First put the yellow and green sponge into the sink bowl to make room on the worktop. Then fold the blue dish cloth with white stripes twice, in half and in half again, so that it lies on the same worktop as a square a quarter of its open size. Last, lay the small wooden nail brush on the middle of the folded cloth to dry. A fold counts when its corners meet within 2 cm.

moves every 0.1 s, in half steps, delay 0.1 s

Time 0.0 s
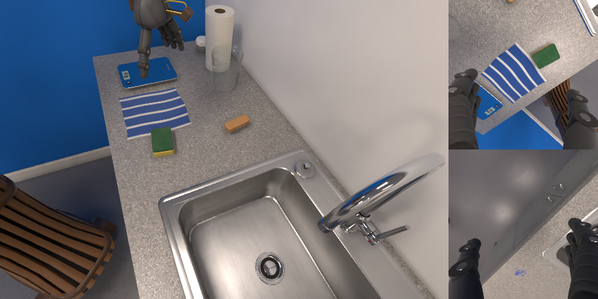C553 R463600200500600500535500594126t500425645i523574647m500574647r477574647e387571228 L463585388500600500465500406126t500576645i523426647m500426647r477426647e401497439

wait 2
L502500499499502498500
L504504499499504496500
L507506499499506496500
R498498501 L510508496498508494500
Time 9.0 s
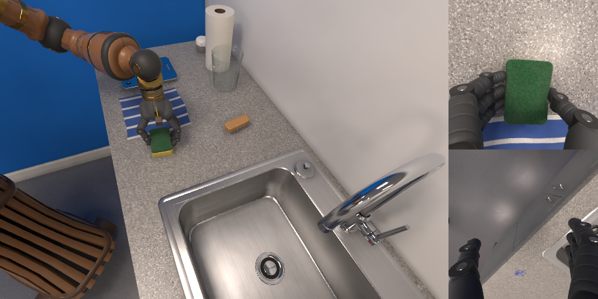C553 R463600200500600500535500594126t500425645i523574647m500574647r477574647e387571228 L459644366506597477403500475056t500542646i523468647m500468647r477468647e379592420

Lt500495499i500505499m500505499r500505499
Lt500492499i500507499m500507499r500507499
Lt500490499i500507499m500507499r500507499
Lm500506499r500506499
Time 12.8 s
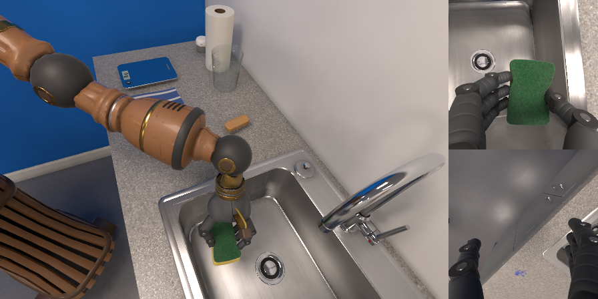C553 R463601200500600500535500594126t500425645i523574647m500574647r477574647e387571228 L510641290503593463403494476045t500537645i523475647m500474647r477474647e429572340

R500536500e500538500 L500536500t500496500i500502500m500503500e500538500
R500544500e500542500 L502544499m500502500r500502500e503536500
R500550500e498544501 L500552500t500497500i500501500e504534499
R500544500e498542501 L500544500e503536500
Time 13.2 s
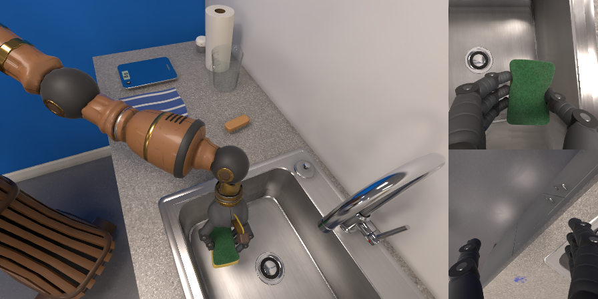C553 R463610200500600500535500594126t500425645i523574647m500574647r477574647e387579228 L510650290503593463403494476046t500538645i523475647m500474647r477474647e429579340

R498538501e500540500 L498536501e500540500
R498534501e500538500 L498534501e500540500
R498536501e500538500 L500536500e500538500
R500540500e500540500 L500538500e500538500
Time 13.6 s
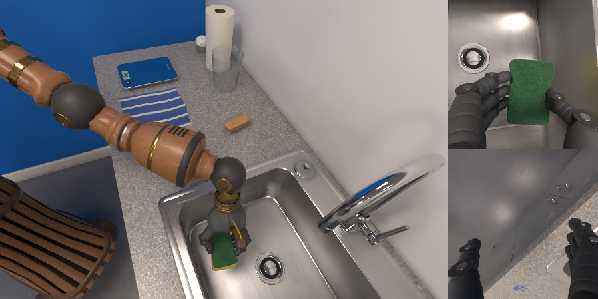C553 R463619200500600500535500594126t500425645i523574647m500574647r477574647e387588228 L510659290503593463403494476047t500538645i523474647m500474647r477474647e429588340

R500538500e500538500 L500536500e500540500
R500536500e500538500 L500536500t500495499m500503499e500540500
R498536501e500540500 L498536501e500540500
R498536501e500538500 L498536501e500538500
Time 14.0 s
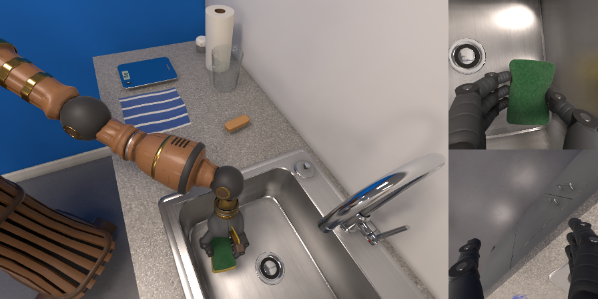C553 R463628200500600500535500594126t500425645i523574647m500574647r477574647e387597228 L510668290503593463403494476047t500538645i523474647m500474647r477474647e429596340

R500536500e500538500 L500538500i500503499e500536500
R497538500e500540500 L500538500r500503499e502538499
R497538500e500540500 L498536501t500494499e500542500
R499534498e502538499 L499534498e499540498
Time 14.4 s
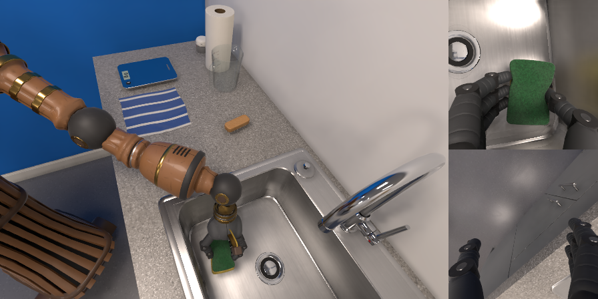C553 R463637200500600500535500594126t500425645i523574647m500574647r477574647e387605228 L510677291503593463403494476047t500538645i523475647m500474647r477474647e429605340

R500526497e503534497 L500528497m500503499r500503499e499540498
R499516498e503524497 L500516497t500494500e499530498
hold
Lt500495500
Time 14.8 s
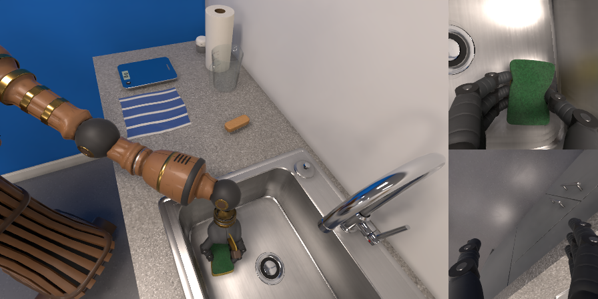C553 R463642200500600500535500594126t500425645i523574647m500574647r477574647e387613228 L510682290503593463403494476046t500538645i523475647m500474646r477474647e429613340

Lm500503500
R500502503
hold
R501500502 L500502503r500502500
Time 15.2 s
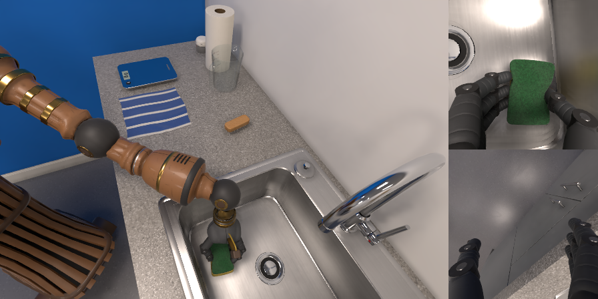C553 R463642200500600500535500594126t500425645i523574647m500574647r477574647e387613228 L510682290503593463403494476046t500538645i523475647m500474647r477474647e428614340

L498506501t500496500i500502500
L498508501
L500510500i500501500m500502500
L500512500
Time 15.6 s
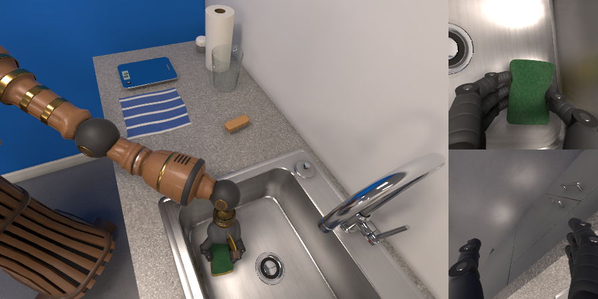C553 R463642200500600500535500594126t500425645i523574647m500574647r477574647e387613228 L510683290503593463403494476047t500539645i523474647m500474647r477474647e429613340

L500510500t500494499i500502499m500503499
L500510500i500503499r500503499
L500508500
L497508500
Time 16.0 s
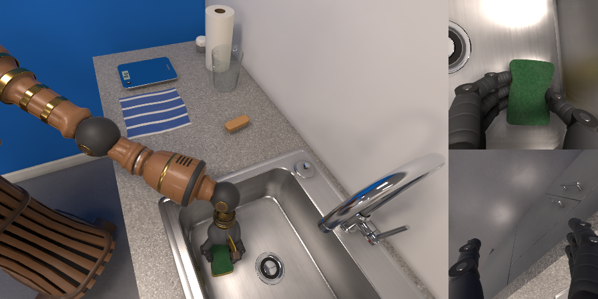C553 R463642200500600500535500594126t500425645i523574647m500574647r477574647e387613228 L510686290503593463403494476046t500538645i523474647m500474647r477474647e430612340

L498506501
hold
L498500501
R503500500
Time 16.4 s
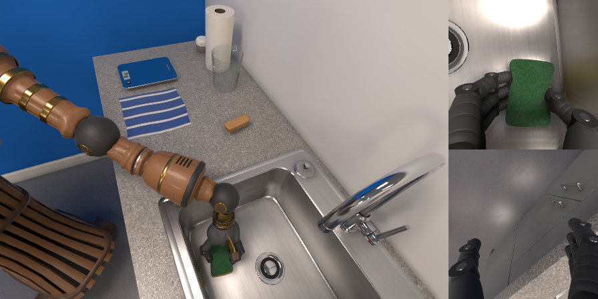C553 R462642200500600500535500594126t500425645i523574647m500574647r477574647e387613228 L510686290503593463403494476046t500538645i523474647m500474647r477474646e430611340

L501502502
hold
R498498501
L498500501t500496500i500501500m500501500r500500501
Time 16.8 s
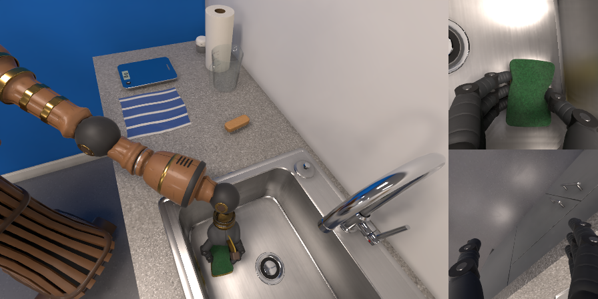C553 R463642200500600500535500594126t500425645i523574647m500574647r477574647e387612228 L510687290503593463403494476046t500538645i523475647m500474647r477475646e430611340

Lt500502500i500492500m500492500r500492501
R499500498 L499500498t500508500i500483500m500483500r500483500
Lt500509500i500481500m500482500r500481500
Lt500508499i500484499m500484499r500482499
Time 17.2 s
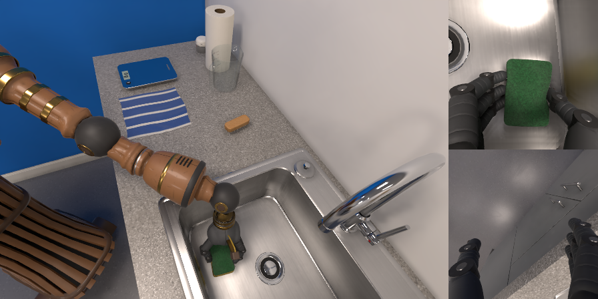C553 R463642200500600500535500594126t500425645i523574647m500574647r477574647e387613228 L510686290503593463403494476060t500542645i523465647m500464647r477466647e430611340

L500502500i500492499m500492499r500485499
Lt500502500i500497500m500497500r500488499
hold
Lr500494500
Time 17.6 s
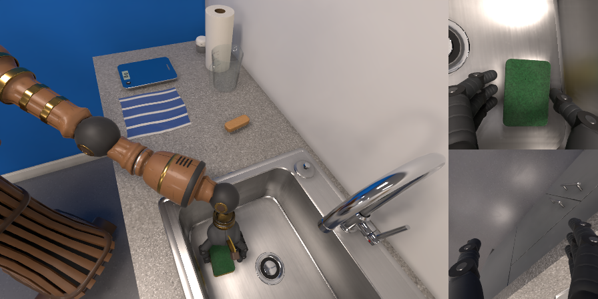C553 R463642200500600500535500594126t500425645i523574647m500574647r477574647e387613228 L510686290504593463403494476077t500548645i523453646m500453646r477451646e430611340

hold
Lr500498501
Lr500500501
L498492501r500501501
R501500502 L498478501r500502501
L500466500r500504500
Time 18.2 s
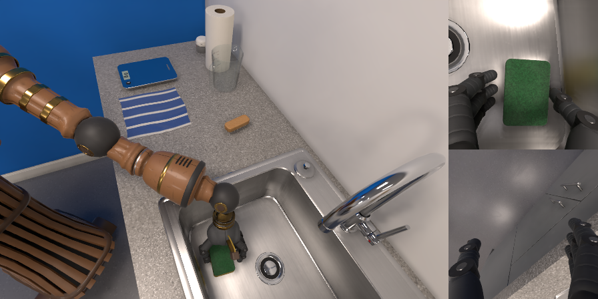C553 R463642200500600500535500594126t500425645i523574647m500574647r477574647e387613228 L510686290504593463403494476076t500548645i523453647m500454647r477449646e429612340

L500464500r500504500
L500476500
L500488500
Lr500501500
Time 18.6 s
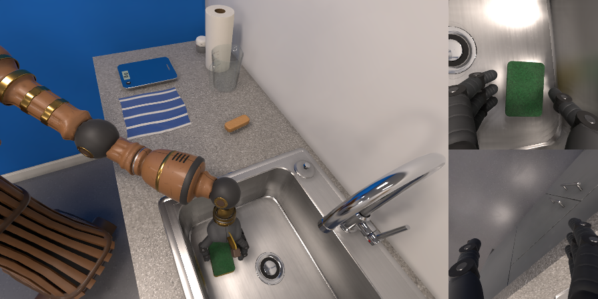C553 R463642200500600500535500594126t500425645i523574647m500574647r477574647e387613228 L510680290504593463403494476076t500548645i523453647m500454647r477453647e428615341

hold
hold
hold
hold
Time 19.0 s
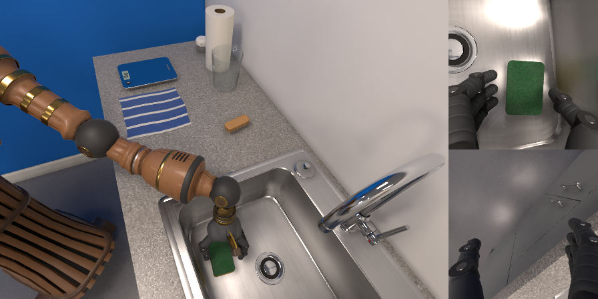C553 R463642200500600500535500594126t500425645i523574647m500574647r477574647e387613228 L510679291503593463403494476077t500548645i523453647m500454647r477453647e428615341

L502500493
L501498492
hold
hold
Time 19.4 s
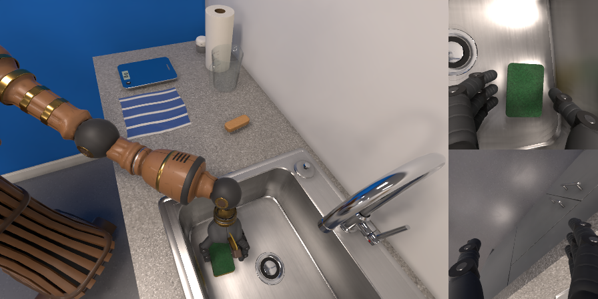C553 R463642200500600500535500594126t500425645i523574647m500574647r477574647e387613228 L510679289503593463403494476077t500548645i523453647m500454647r477453647e428614340

hold
R500498503
R500496503 L498498501
R500488500e500490500 L498488501e500490500
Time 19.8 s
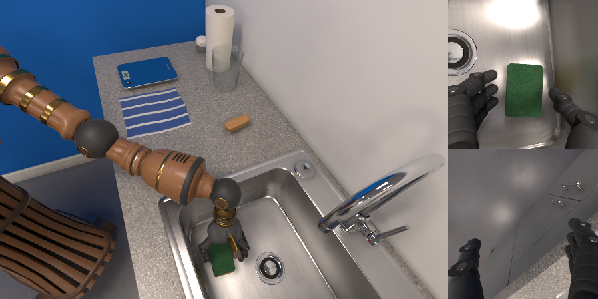C553 R463642200500600500535500594126t500425645i523574647m500574647r477574647e387613228 L510679289503593463403494476077t500548645i523453647m500454647r477453647e428614340

R500478500e500476500 L500476500e500476500
R498466501e500466500 L500466500e502464499
R498458501e500460500 L498458501e500460500
R500450500e502456499 L498450501e498460501
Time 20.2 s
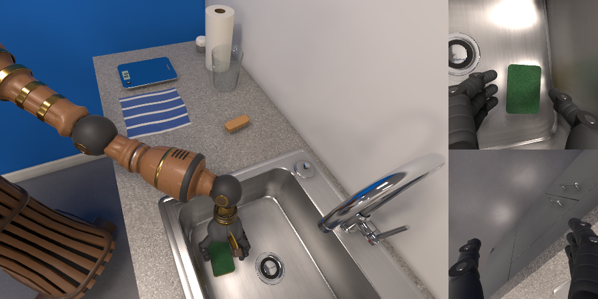C553 R463637200500600500535500594126t500425645i523574647m500574647r477574647e387608228 L510674289503593463403494476077t500548645i523453647m500454647r477453647e428610340

R500448500e502456499 L498448501e498462501
R498454501e500458500 L500454500e500460500
R498456501e500460500 L500456500e500458500
R500462500e500460500 L500460500e500458500
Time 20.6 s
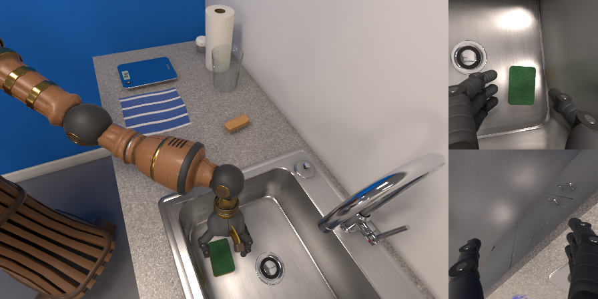C553 R463626200500600500535500594126t500425645i523574647m500574647r477574647e388598228 L510663290503593463403494476077t500548645i523453647m500454647r477453647e428601340

R500462500e500460500 L500460500e500458500
R497460500e500460500 L500458500e500460500
R497456500e500460500 L500458500e500460500
R500460500e500460500 L497462500e500460500
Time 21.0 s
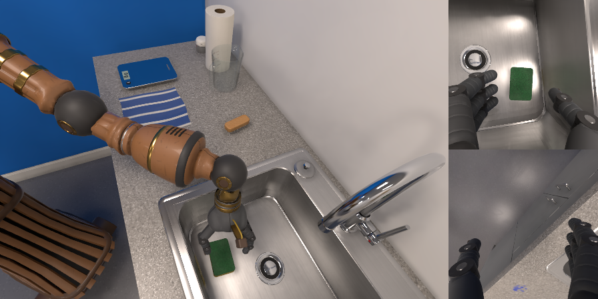C553 R463617200500600500535500594126t500425645i523574647m500574647r477574647e388589228 L510654289503593463403494476077t500548645i523453647m500454647r477453647e428592340

R500458500e500458500 L498458501e500460500
R498458501e500460500 L498458501e500460500
R498458501e500460500 L500458500e500458500
R497460500e500460500 L497458500e500458500
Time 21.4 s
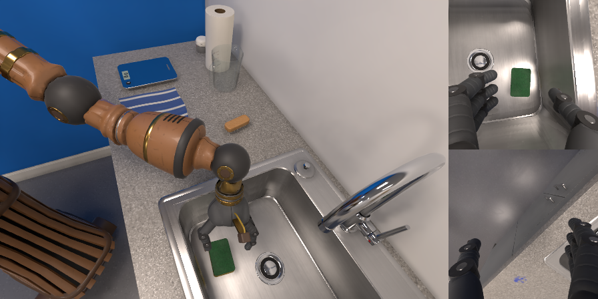C553 R463608200500600500535500594126t500425645i523574647m500574647r477574647e388580228 L510645289503593463403494476077t500548645i523453647m500454647r477453647e428583340

R497458500e500458500 L497458500e500458500
R501458502e501458502 L498460501e501458502
R504464502e501460502 L501464502e503456500
R503472500e498464501 L503470503e503454500
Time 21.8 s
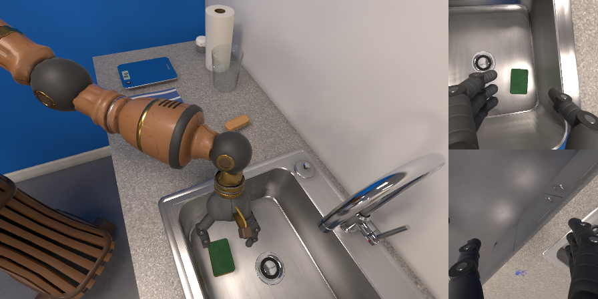C553 R462599200500600500535500594126t500425645i523574647m500574647r477574647e387571228 L510636289503593463403494476077t500548645i523453647m500454647r477453647e428573340

R500482500e498476501 L501480502e503470500
hold
hold
R497496500
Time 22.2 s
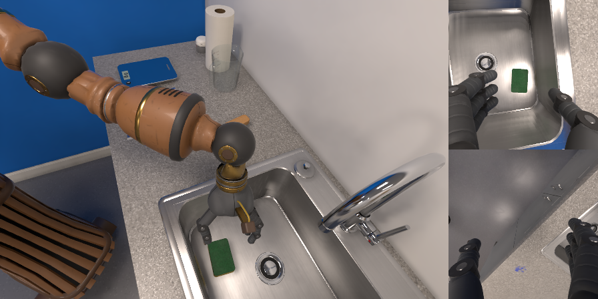C553 R463595200500600500535500594126t500425645i523574647m500574647r477574647e387565228 L510632290503593463403494476077t500548645i523453647m500454647r477453647e428567340

hold
hold
hold
Lt500505501i500491500m500495501r500490501
Lt500514502i500474498m500486501r500471498
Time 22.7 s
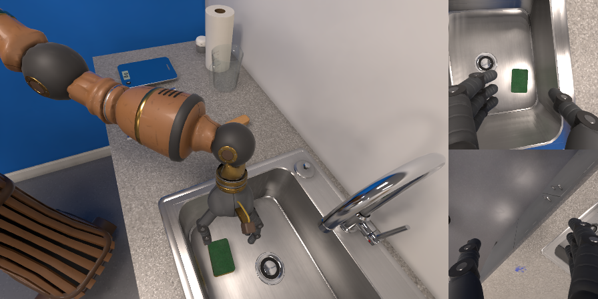C553 R463595200500600500535500594126t500425645i523574647m500574647r477574647e387566228 L510632290503593463403494476077t500548645i523453647m500454647r477453647e428567340

Lt500523501i500458492m500478501r500458491
Lt500522500i500461489m500477499r500460487
Li500472487r500470485
Lt500509498r500483489
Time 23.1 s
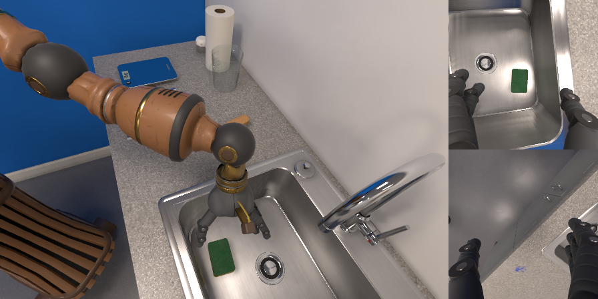C553 R463595200500600500535500594126t500425645i523574647m500574647r477574647e387566228 L510632290503593463403494476122t500570647i523412640m500430648r477410639e428567340

Li500488491r500491493
Li500492494
L498500504498498501500t500497499m500505500
L490500522496484501500t500489500m500512500
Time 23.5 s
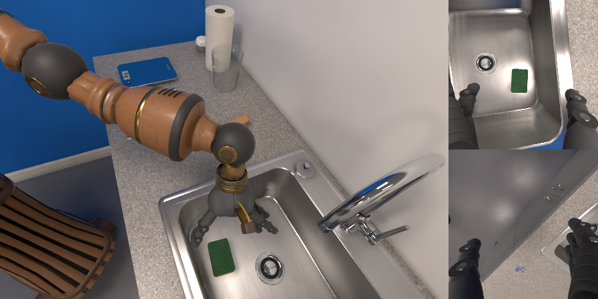C553 R463595200500600500535500594126t500425645i523574647m500574647r477574647e387566228 L510632290503593463403494476126t500575645i523398630m500426647r477398629e428567340

L483500544491470502500t500489500
R498498501 L476502564493458504500t500490499m500510499
L470500577495448507500t500492499m500510499
L462500590498440510500t500493500m500511500
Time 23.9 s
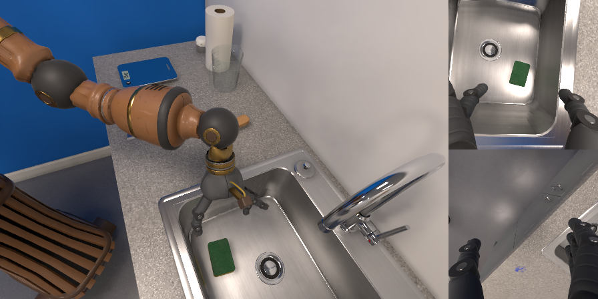C553 R463595200500600500535500594126t500425645i523574647m500574647r477574647e387565228 L507632301511591461413490452105t500563645i523397629m500440647r477397629e420580348

R500498500 L461502598501432513500t500494500m500512500
R502500499 L461504601503426516500t500494500m500513500
L461504604506426519500t500493500m500512500
R499500498 L462502605506428522500t500492499m500512500
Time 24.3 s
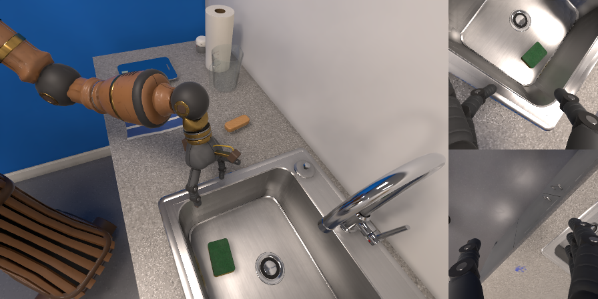C553 R463595200500600500535500594126t500425645i523574647m500574647r477574647e387565228 L498633323521593470451484414084t500556645i523397629m500454647r477397629e407593363

L461502607504426523500t500491499m500512500
L460502609504426523500t500491500m500512500
R500498503 L462502611504428523500t500491500m500512500
L462502608504428520500t500491500m500511500
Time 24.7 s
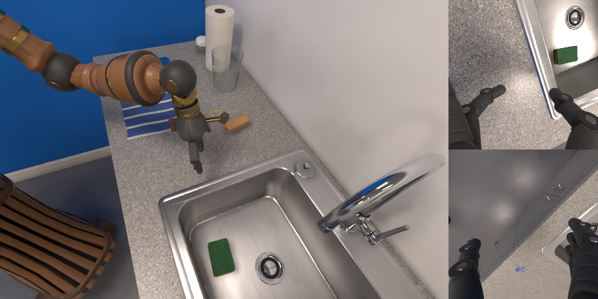C553 R463595200500600500535500594126t500425645i523574647m500574647r477574647e387565228 L489633347517597485508483402062t500548645i523397629m500467647r477397629e400596380

L461502607503426519500t500491500m500505500
L461502607502426517500t500489500m500505500
L463502607503426516500t500488500
L465502603505428514500t500488500
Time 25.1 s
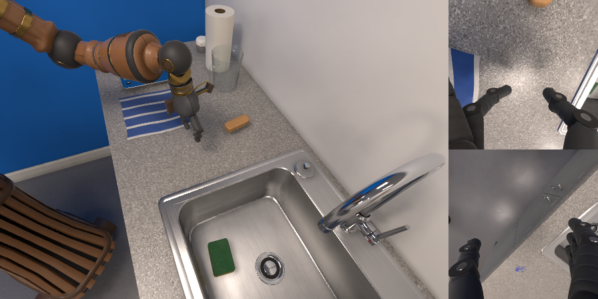C553 R463595200500600500535500594126t500425645i523574647m500574647r477574647e387565228 L481634371509599495562490422044t500538645i523397629m500475647r477397629e396592400

L466502594503434513500t500492500m500501500
L471502576502448511500t500498499i500501501m500506498r500501501
L481500554502464509500t500497500i500500499m500501500r500500499
R499500498 L490498531501478504500i500501500m500502500
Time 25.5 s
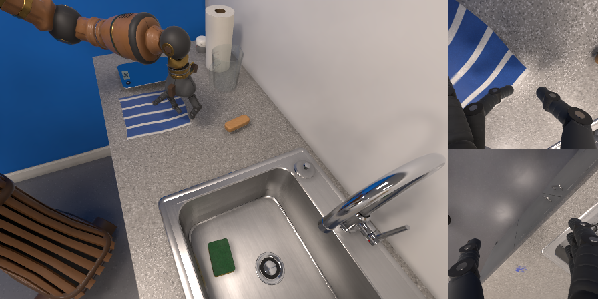C553 R462594200500600500535500594126t500425645i523574647m500574647r477574647e387565228 L474635390501600500590498457032t500529645i523398629m500479646r477398630e392583417

R502500499 L495500512t500494499i500501501m500505499r500501501
L500500503t500499500i500498498m500499500r500498498
R501500502 Lt500497500i500497498m500497500
Li500496497
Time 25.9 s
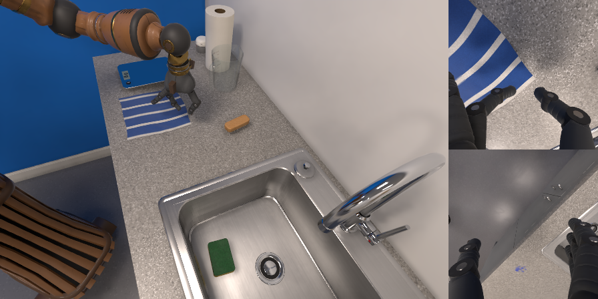C553 R463595200500600500535500594126t500425645i523574647m500574647r477574647e387565228 L473635393500600500593500463027t500526644i523400632m500481646r477400632e392581420

Lm500497501r500496496
R497498500 Lr500496496
L498500501r500497497
L498500504
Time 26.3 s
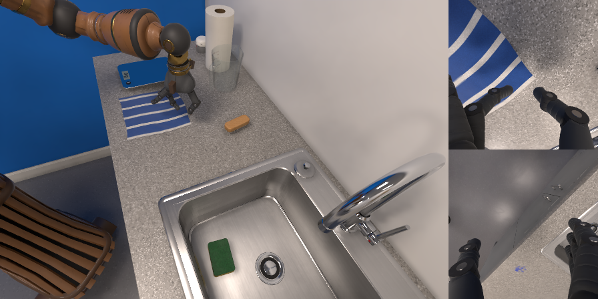C553 R463595200500600500535500594126t500425645i523574647m500574647r477574647e387565228 L473635393500600500593500463030t500524645i523399630m500477647r477400632e392581420

hold
Lr500497498
hold
L500500500r500496496
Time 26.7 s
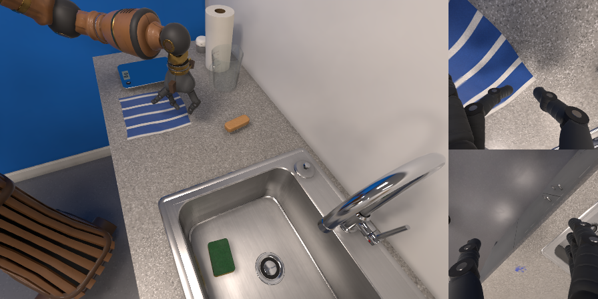C553 R463595200500600500535500594126t500425645i523574647m500574647r477574647e387565228 L473635394500600500593500463030t500524645i523399630m500477647r477400632e391581421

L499514496r500498498
L498536491
L498544494
L497542497
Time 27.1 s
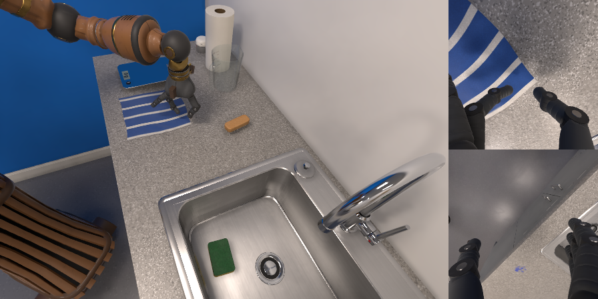C553 R463595200500600500535500594126t500425645i523574647m500574647r477574647e387566228 L473640393500600500593500463030t500524645i523399630m500477647r477398629e391583419

L499528498501500502500
L500510497
hold
hold
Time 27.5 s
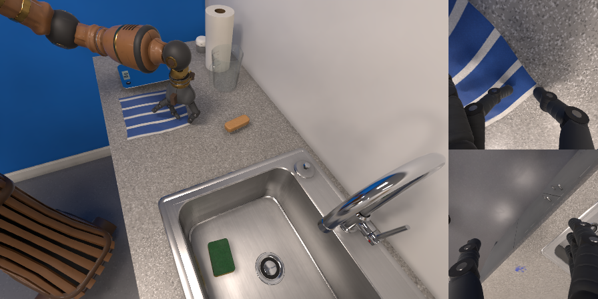C553 R463595200500600500535500594126t500425645i523574647m500574647r477574647e387566228 L473645392499600500593501463030t500524645i523399630m500477647r477397629e390586415

hold
L497500500
hold
L497500503
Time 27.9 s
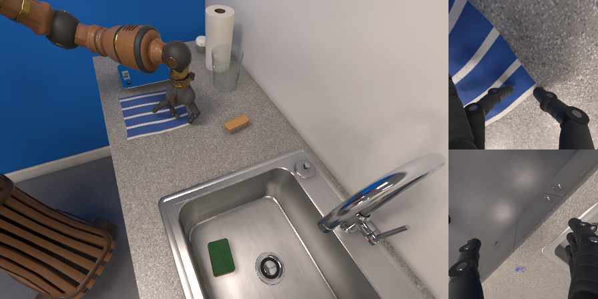C553 R463594200500600500535500594126t500425645i523574647m500574647r477574647e387565228 L473645392499600500593501463030t500524645i523399630m500477647r477397629e390586415

hold
hold
hold
L500500500
L500502500
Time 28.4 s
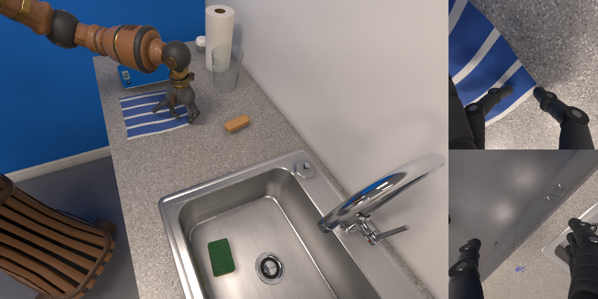C553 R463595200500600500535500594126t500425645i523574647m500574647r477574647e387566228 L473645392499600500593501463030t500524645i523399630m500477647r477397629e390586415

L500504500
L498506501
L498504501
R501498502 L498502501
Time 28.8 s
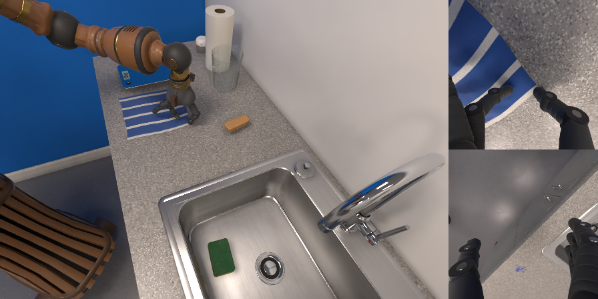C553 R462595200500600500535500594126t500425645i523574647m500574647r477574647e387566228 L473646392499600500593501463030t500524645i523399630m500477647r477397629e390586415

hold
hold
Lt500501500
hold
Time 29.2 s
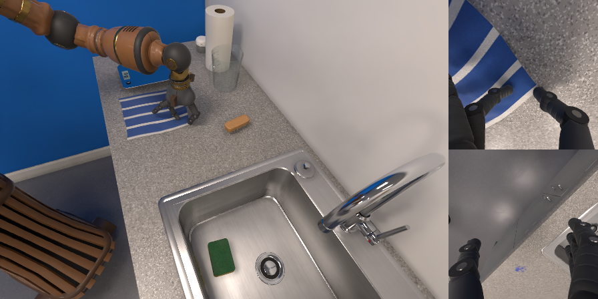C553 R463595200500600500535500594126t500425645i523574647m500574647r477574647e387565228 L473646392500600500593501463029t500524645i523399630m500477647r477397629e390586415

Lt500499501m500502500
L500504500t500496500m500505500
Lm500505500
R500500500 Lt500495500m500505500
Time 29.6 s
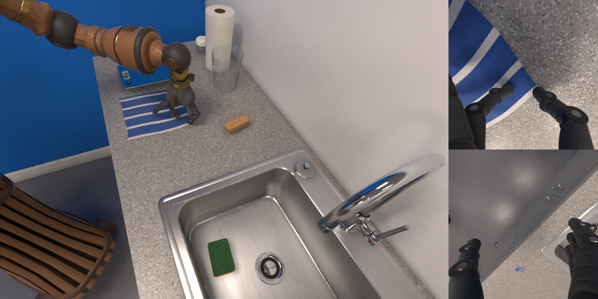C553 R463594200500600500535500594126t500425645i523574647m500574647r477574647e387565228 L473646392500600500593500463026t500523645i523399630m500479647r477397629e390586415

Lt500495500m500505500
L498506501m500505500
Lt500496500m500505500
Lt500496500m500505500
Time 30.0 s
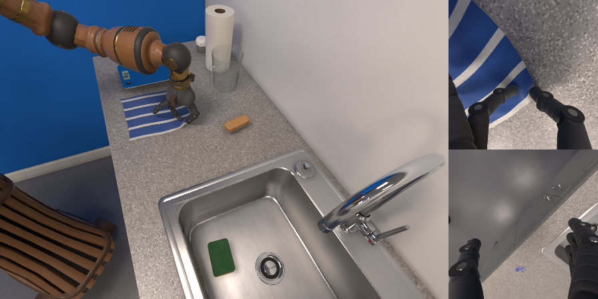C553 R463595200500600500535500594126t500425645i523574647m500574647r477574647e387566228 L473647393500600500593500463015t500518645i523399630m500485646r477397629e390586415

Lt500496500m500505500
Lt500496500m500505500
Lm500505500
Lt500497500m500504500
